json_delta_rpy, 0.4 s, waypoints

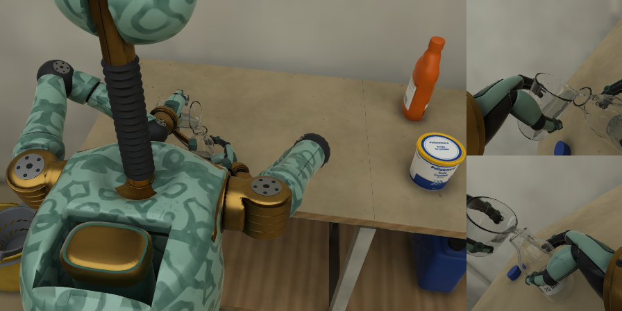R 452 -3 73, 25 95 -17, 97 -26 0, 61, tips 14 4 105, 19 77 105, 4 78 105. L 467 52 165, 53 7 -84, -85 5 -53, 60, tips 13 -4 104, 20 -77 105, 5 -77 106. Camera -389 -198 892, 71 10 -70, 15 -99 2

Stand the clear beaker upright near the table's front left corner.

{"right": {"position": {"x": 0.0, "y": -1.3, "z": -1.9}, "rotation": {"roll": -0.3, "pitch": 0.2, "yaw": 0.0}, "grip": 0.57, "thumb": {"thumb_x": 2.3, "thumb_y": 52.0, "thumb_z": -18.0}, "index": {"index_x": -1.0, "index_y": -33.9, "index_z": -6.1}, "middle": {"middle_x": -0.5, "middle_y": -19.9, "middle_z": -3.0}}, "left": {"position": {"x": 0.8, "y": 0.4, "z": -1.8}, "rotation": {"roll": -3.0, "pitch": 0.8, "yaw": 0.0}, "grip": 0.54, "thumb": {"thumb_x": 2.0, "thumb_y": -32.7, "thumb_z": -5.5}, "index": {"index_x": -1.0, "index_y": 15.0, "index_z": 0.0}, "middle": {"middle_x": 0.0, "middle_y": 18.0, "middle_z": -3.0}}}
